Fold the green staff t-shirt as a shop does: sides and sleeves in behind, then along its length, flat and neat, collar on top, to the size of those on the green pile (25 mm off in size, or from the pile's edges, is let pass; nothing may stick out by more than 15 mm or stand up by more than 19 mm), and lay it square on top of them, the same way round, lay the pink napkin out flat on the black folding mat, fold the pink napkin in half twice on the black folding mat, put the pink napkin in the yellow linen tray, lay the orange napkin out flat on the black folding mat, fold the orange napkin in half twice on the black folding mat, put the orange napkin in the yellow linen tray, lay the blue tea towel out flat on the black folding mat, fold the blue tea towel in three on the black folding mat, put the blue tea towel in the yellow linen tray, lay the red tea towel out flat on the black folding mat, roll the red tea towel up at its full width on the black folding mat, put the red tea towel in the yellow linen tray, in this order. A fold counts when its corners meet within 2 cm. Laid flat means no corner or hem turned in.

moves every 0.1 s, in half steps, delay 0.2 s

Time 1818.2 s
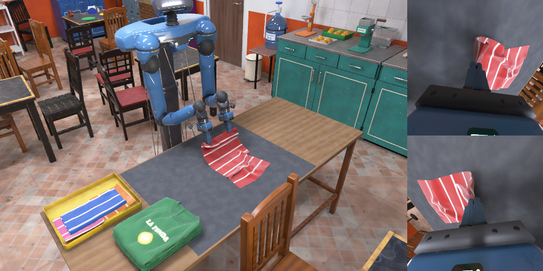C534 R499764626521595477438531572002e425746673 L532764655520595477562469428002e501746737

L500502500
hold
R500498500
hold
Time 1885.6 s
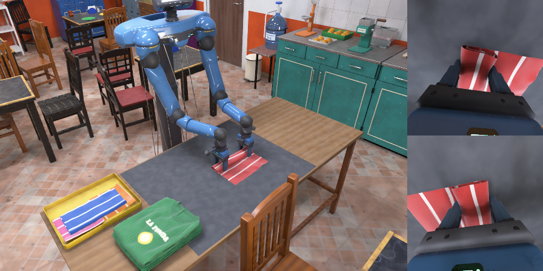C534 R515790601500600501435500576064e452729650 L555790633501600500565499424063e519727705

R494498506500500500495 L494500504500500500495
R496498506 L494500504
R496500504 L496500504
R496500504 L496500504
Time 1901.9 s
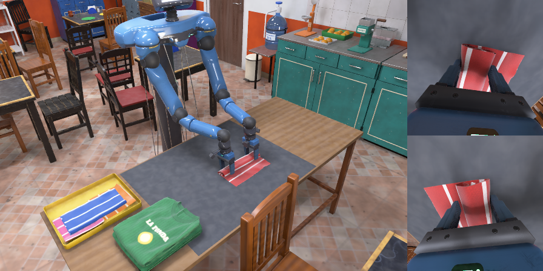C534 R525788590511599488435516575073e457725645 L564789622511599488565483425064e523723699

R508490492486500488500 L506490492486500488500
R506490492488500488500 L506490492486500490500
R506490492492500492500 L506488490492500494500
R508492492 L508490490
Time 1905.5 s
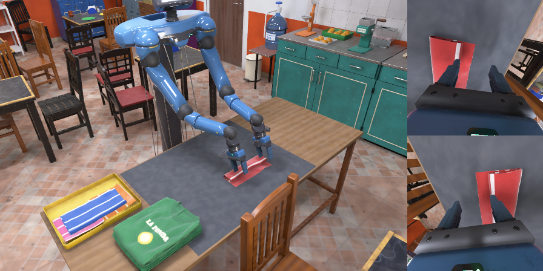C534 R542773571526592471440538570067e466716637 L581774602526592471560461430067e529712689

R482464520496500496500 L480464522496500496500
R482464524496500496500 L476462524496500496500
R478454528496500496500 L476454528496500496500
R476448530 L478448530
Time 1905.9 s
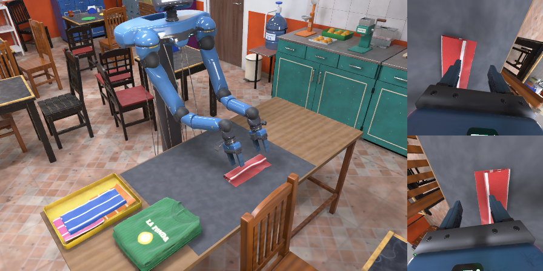C534 R538765575529590468441543568062e459723643 L577765607529590468559457432062e524720697

R478452526498500498500 L480452526498500498500
R484462518496500498500 L484460520496500498500
R492480510 L492478510498500498500
hold
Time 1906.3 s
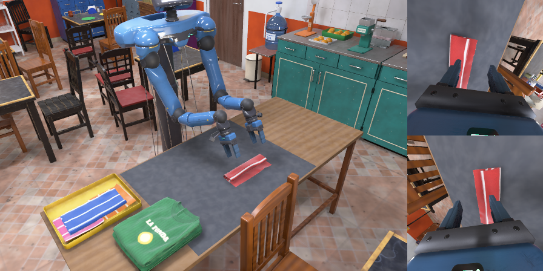C534 R533755581531589466442546567062e455727648 L572755613531589465558453433062e521725702

R502500498
hold
hold
R498500502
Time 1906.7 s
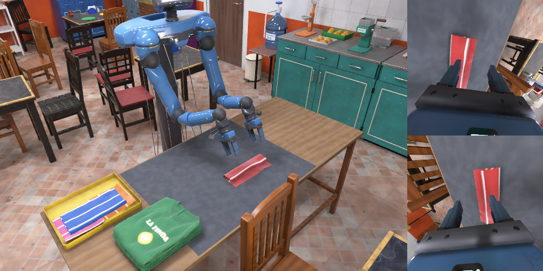C534 R532753582531588465442547567062e454728649 L571753614531588465558453433062e520726703

R498504502 L498502502
R500514500e500514500 L498514502e500516500
R500530500e500532500 L500530500e500532500
R500544500e500542500 L500544500e500542500
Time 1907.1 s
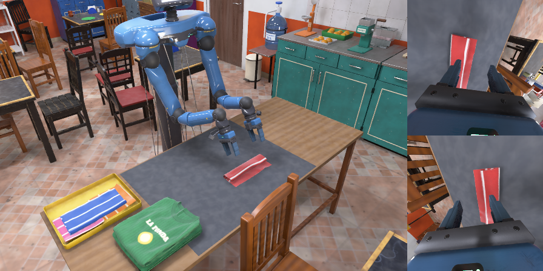C534 R532754582531588465442547567062e454728649 L571754614531588465558453433062e520726703

R500552500e498544502 L502552498e500544502
R500548500e498542502 L500550500e500544502
R500540500e500540500 L500540502e500542502
R500536500e500540500 L500538500e500540500
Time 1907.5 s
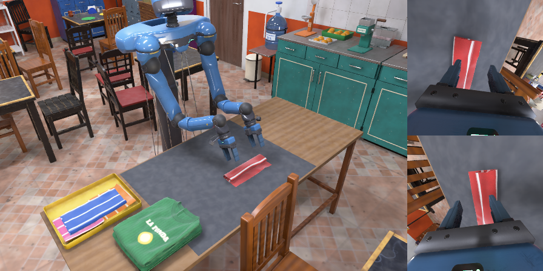C534 R532764582531589465442547567062e454736649 L571764614531588465558453433062e520734704

R500538500e500540500 L500538500e500540500
R500540500e500540500 L500540500e500540500
R500538500e500540500 L500538500e500540500
R500528502e502540498 L498528500e502540498
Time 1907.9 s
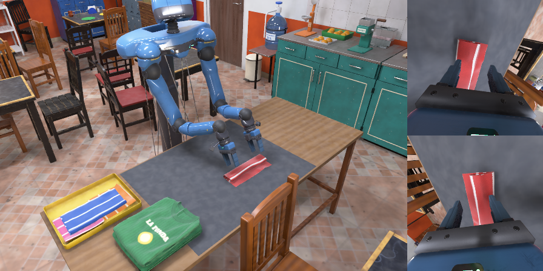C534 R532773582531588465442547567062e454745649 L571773614531588465558453433062e520743704

R500512502e502526498 L498512500e502526498
R500502500
hold
hold
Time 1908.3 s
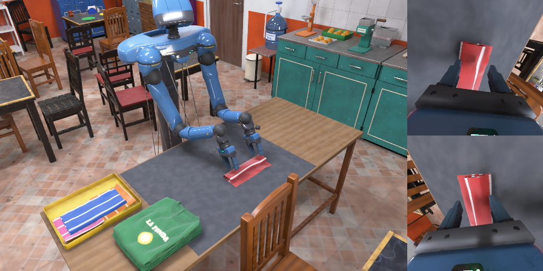C534 R532778582531588465442547567062e454753649 L571778614531588465558453433062e520751703

hold
R494506504 L500508504
R490512506 L498514506
R488518508 L496516506
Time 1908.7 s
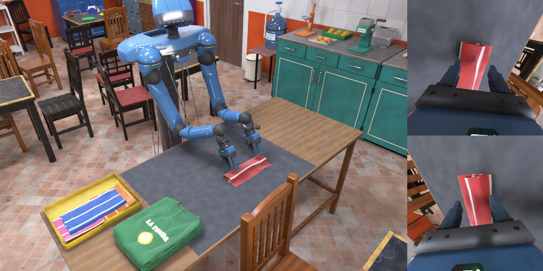C534 R532778582531588465442547567062e454753649 L571778614531588465558453433062e520751703

R490520506 L494518504500500502500
R494522504 L496520502
R498520500 L500520500
R502518496 L502518498
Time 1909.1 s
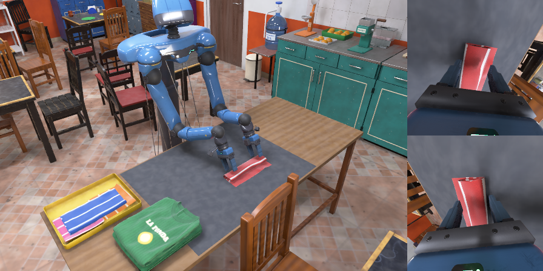C534 R530782584531588465442547567062e452755650 L570782615531588465558453433062e519752705

R504514496 L502514498
R504506496 L504506496
R504500496 L506500494
R506500494 L506498492
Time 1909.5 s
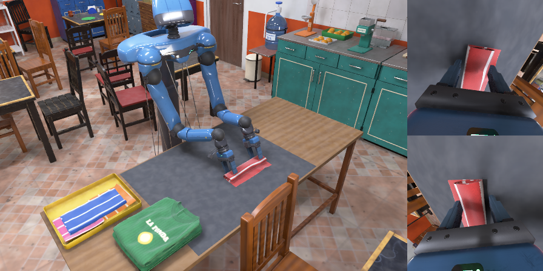C534 R530786583531588465442547567062e451755651 L571786614530589465558454433062e519753705

R508500492 L508498490
R508498492 L510498490
R508496492 L508498490
R508494490 L508494490
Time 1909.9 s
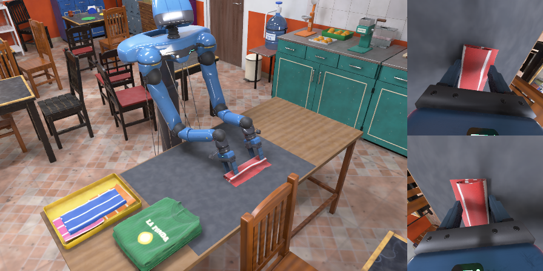C534 R532786581531588465442547567062e452754650 L572786612530588465558453433062e520751704

R510492488 L510490490
R510492488 L510490490
R508492490 L508490490
R510490488 L510490488
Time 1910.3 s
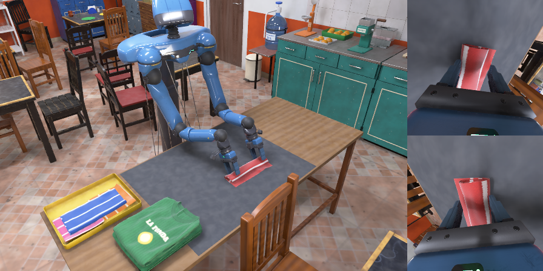C534 R534785579531588465442547567062e454753648 L574784610530589465558453433062e521749701

R510490488 L510490488
R510490486 L512492486
R512490484 L514494484
R514496482 L516496482
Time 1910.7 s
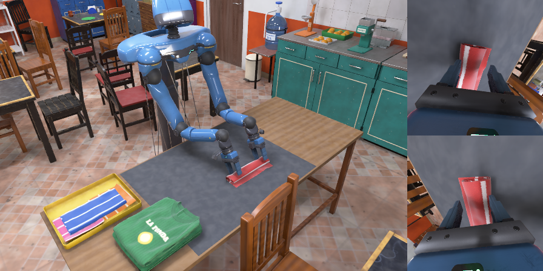C534 R536783576531588465442547567062e457750646 L577783608530589465558454433062e523747699

R516498482 L516496482
R516500482 L516498484
R514500482 L514500484
R514498484 L514500484
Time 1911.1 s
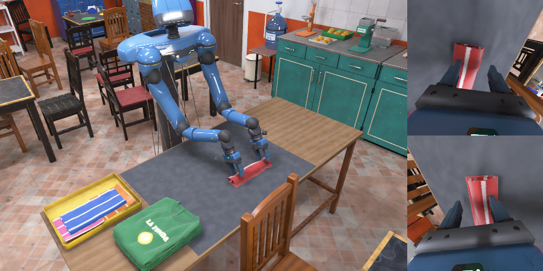C534 R539782572531589465442547567062e460747643 L580782604530589465558454433062e526743695

R514500484 L514500484
R516500482 L514500484
R516502482 L514500484
R518502480 L518500480
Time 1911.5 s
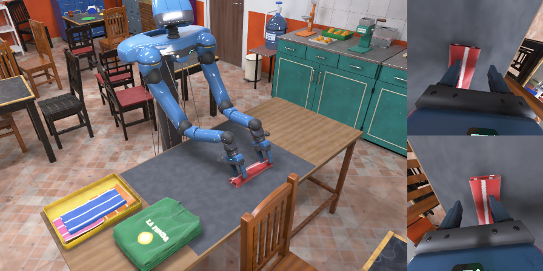C534 R543782569531588465442547567062e463744639 L583782600530589465558454433062e528739691

R520500476 L520500478
R522500474 L520500476
R524498472 L520500474
R524498474 L520498476
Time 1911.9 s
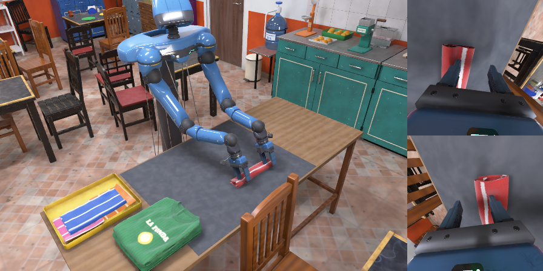C534 R547782564531588465442547567062e467739636 L587782595530589465558454433062e531734687

R520500476 L518498478
R516500482 L514500482
R510498488 L510498488
R504498494
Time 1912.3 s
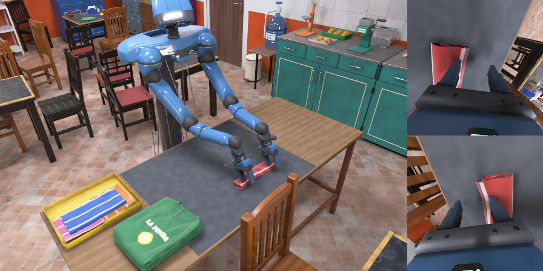C534 R552783558531589465442546567062e472731631 L592782590530589465558454433062e535724681

hold
hold
hold
hold
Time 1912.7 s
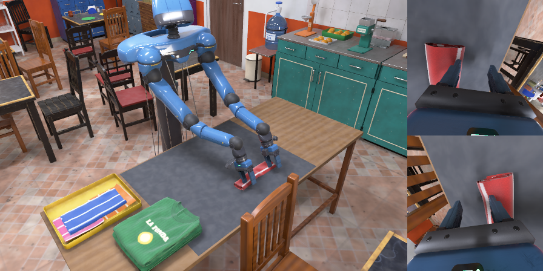C534 R553782557531588465442547567062e474728629 L593782589530588465558453433062e536721679

hold
R502500500
hold
R502500500
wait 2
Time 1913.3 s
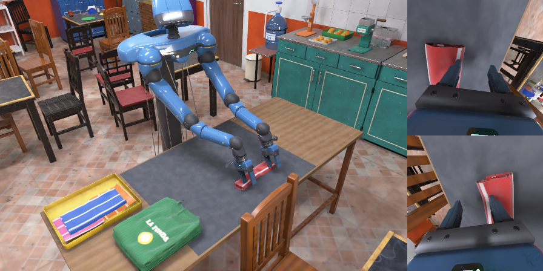C534 R553783557531588465442547567062e474727629 L593782589530588465558453433062e536721679

hold
R500494500 L500496500
R500490500 L500492500
R498486502 L500486500
R498484502 L498484502
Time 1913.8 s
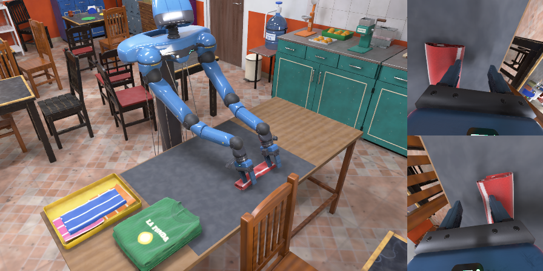C534 R553782557531588465442547567062e474727629 L593782589530589465558453433062e536721679

R498484504 L498482504
R496482504500502500509 L496482504500500500509
R490482512502500502500 L490484510502500502500
R484482518504500506519 L482484518506500504518
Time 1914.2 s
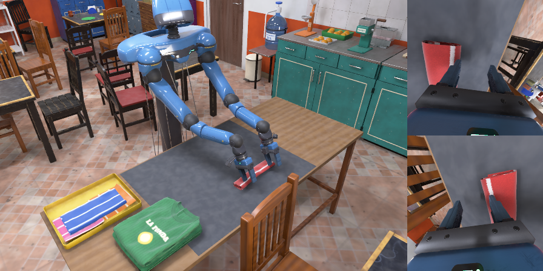C534 R553779557531588465442547567062e474728629 L592778589530588465558453433062e536722680

R476484526506500506500 L476484528508500506500
R471484532508500506509 L471484534508500506510
R474488528508500506500 L474488530506500506500
R482492522506500506500 L480490522506500506500
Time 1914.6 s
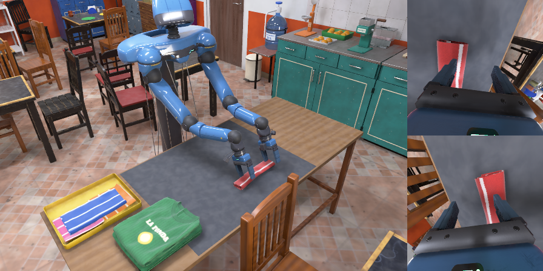C534 R549775562528591468441542569088e472731631 L588775594527591469559458431087e534726682

R490496512504500504500 L490496512
hold
L500500500
hold
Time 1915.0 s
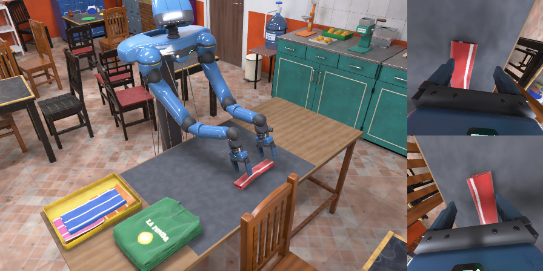C534 R545773566525593471439538570090e470734633 L585773598525593472561462430090e533730685

hold
hold
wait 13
R502496504506500506500 L492496498506500506500
R504494510514500512500 L484494496514500512500
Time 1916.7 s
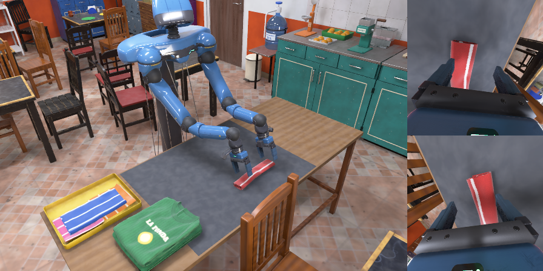C534 R545773565525593471439538570090e470734633 L585773598525593472561462430090e533730684

R508488514516500512500 L478490494516500512500
R510486514514500512503 L476488492514500512503
R508488512514500512500 L478488492514500514500
R504490512514500512500 L482490496514500512500
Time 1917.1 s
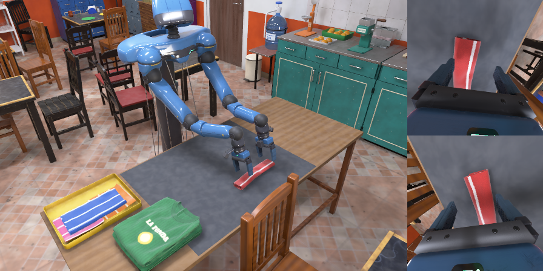C534 R546772567518596479437528573090e474728630 L582772597518596479563472427090e534724680

R500494508510500508500 L488492498510500506500
R500498502504500502495 L496496500504500502503
R500500500500500500500 L500498500500500502503
L500500500498500500503
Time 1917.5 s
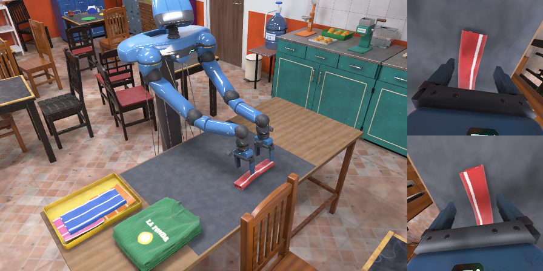C534 R548770570510599488435516575093e479718627 L578770596511599489565484425090e536713674

L500500500498500500495
L500500502500500500500
hold
hold
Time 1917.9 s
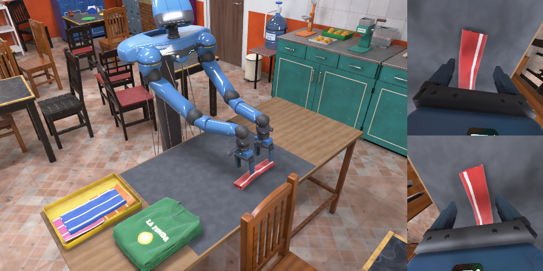C534 R548770570510599488435516575088e479718627 L578770596510599488565484425088e536713674

hold
R500508500e500510500 L500510500e500508500
R500526500e500526500 L500526500e500526500
R498542500e500540500 L500540500e500538500
R500548500e500542500 L500546500e500540500
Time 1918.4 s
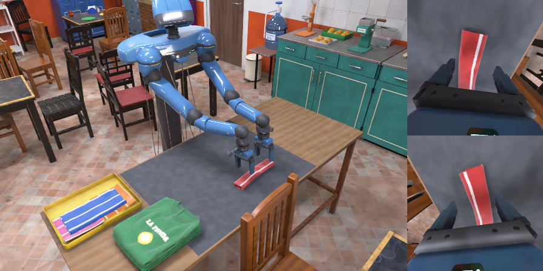C534 R548771569510599488435516575088e479719627 L578771596510599488565484425088e536713674

R500546500e500540500 L500546500e500540500
R500536500e500538500 L498536500e500540500
R500520500e500532500 L498520500e500532500
hold
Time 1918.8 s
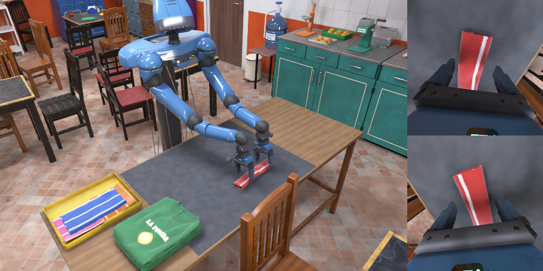C534 R548781569510599488435516575088e479727627 L578781596510599488565485425088e536722674

hold
hold
R498500502
hold
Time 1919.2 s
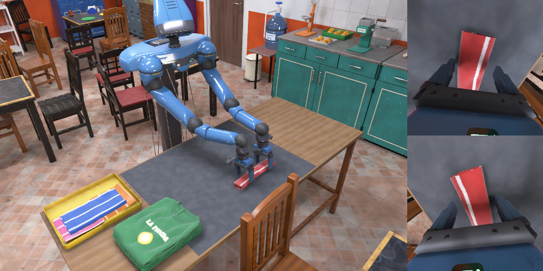C534 R548784569510599488435516575088e479731627 L578784596510599488565484425088e536726674

R500502500 L500504502
R500508500502500502500 L500508502502500502500
R500512502 L500512502
R500516502502500502500 L500514500502500502500
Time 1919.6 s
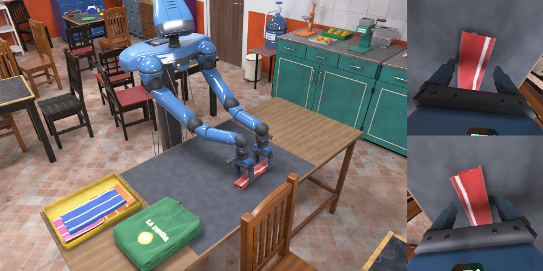C534 R548784569510599488435516575088e479731627 L578784596510599488565484425088e536726674

R500518502502500502500 L498516500502500502500
R500514500502500502500 L498512502502500502500
R500512502 L498508502
R500504500 L500502500
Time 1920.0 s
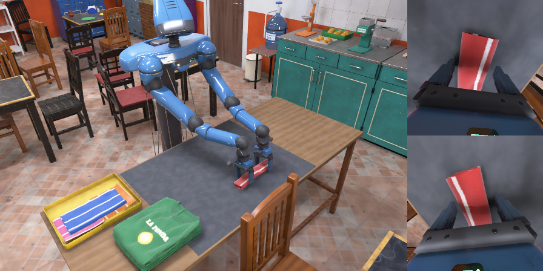C534 R548788570509599490435513575088e480729626 L578788596509599490565487425088e537722673

hold
hold
R500500500500500500495 L500500500500500500495
hold
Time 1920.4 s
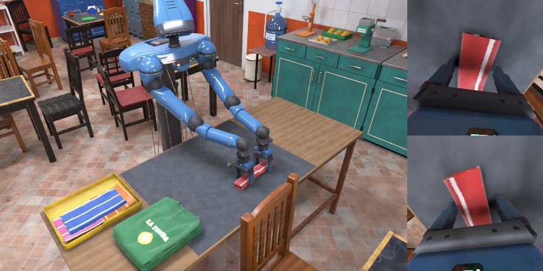C534 R548789570508599491435512575088e481728626 L578789596508599491565488425088e537721673

hold
R498500500500500500495 L498500500500500500495
R498498500500500500495
R500498500500500500495 L500500502500500500495
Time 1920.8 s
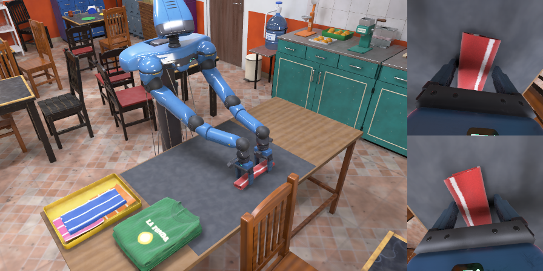C534 R548789570508599491435512575083e481728626 L578789596508599491565488425083e537721672

R500500502500500500496 L500500502
R500500502
hold
R500498500500500500495 L500498500500500500495
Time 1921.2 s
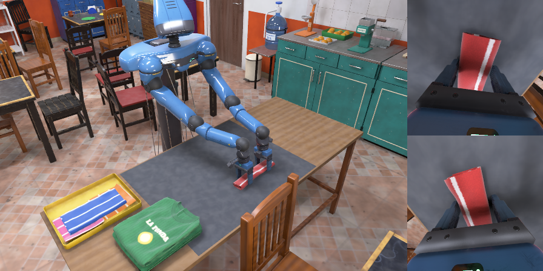C534 R548789570508599491435512575074e481728626 L578789596508599491565488425074e537721673

L500500500
R500500500500500500495 L500500500500500500495
hold
L500500500500500500497
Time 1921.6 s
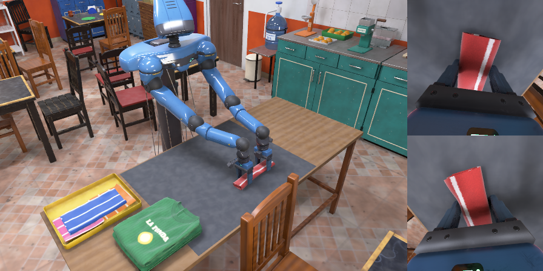C534 R548789570508599491435512575069e481728626 L578789596508599491565488425069e537721672

hold
hold
R498498500500500500495 L500498500500500500495
R500500500
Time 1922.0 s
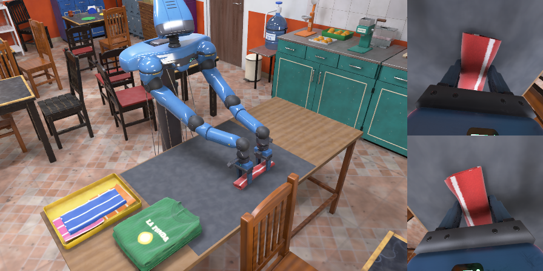C534 R548790570508599491435512575064e481728626 L578789596508599491565488425061e537720672

R500500500500500500495 L498500500500500500495
hold
R500500500500500500497
hold
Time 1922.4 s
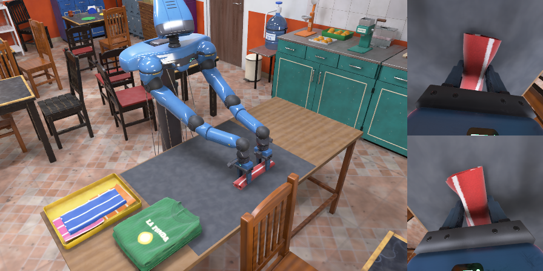C534 R548790570508599491435512575054e481728625 L578789596508599491565488425051e537720672

R500498500500500500495 L500498500500500500495
hold
R500498502500500500495 L502496502500500500495
R498496502 L500494502
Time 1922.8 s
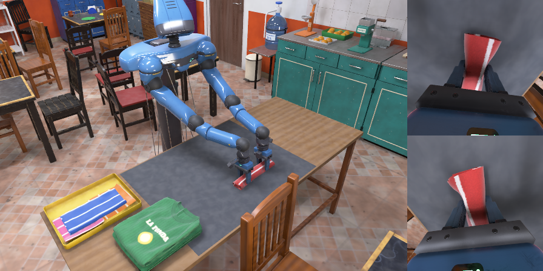C534 R548790570508599491435512575046e481727625 L578789596508599491565488425046e537720672

R498494502500500500495 L500494500500500500495
R500492500 L500494500
R500492500500500500495 L500492502500500500495
R500490500 L500492502
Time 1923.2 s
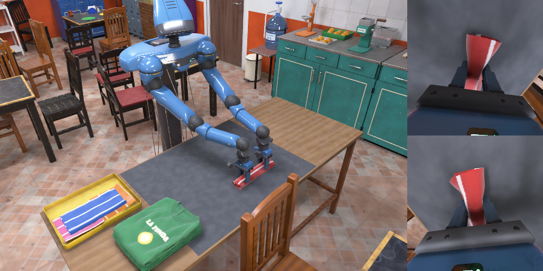C534 R548789570508599491435512575036e481728626 L578788596508599491565488425036e537720672

R500492500500500500495 L500492500500500500495
R500492500 L500490500
R498492500500500500495 L498492500500500500495
R498492500 L498494500
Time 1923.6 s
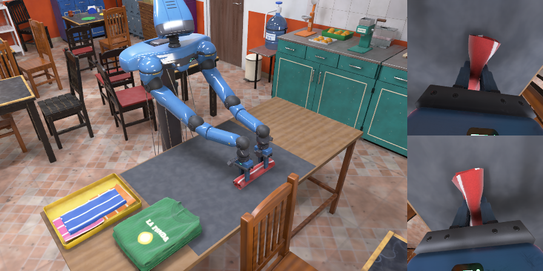C534 R548787570508599491435512575027e481728626 L578787596508599491565488425026e537721673

R500492498500500500495 L500492500500500500495
R500494498
R500494500500500500495 L500496500
hold
